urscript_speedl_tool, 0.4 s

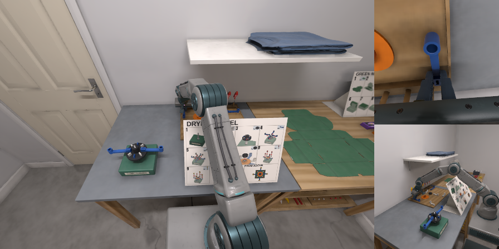R -21 581 760, 1 91 42, -100 0 1, 12. Base. Camera 616, 0 69 72, 100 0 0

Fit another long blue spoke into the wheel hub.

speedl(in_tool([-0.022, 0.002, -0.046, 0.00, 0.00, 0.00]), a=5)
rq_move(240)
set_base([0.000, 0.000, 0.000])
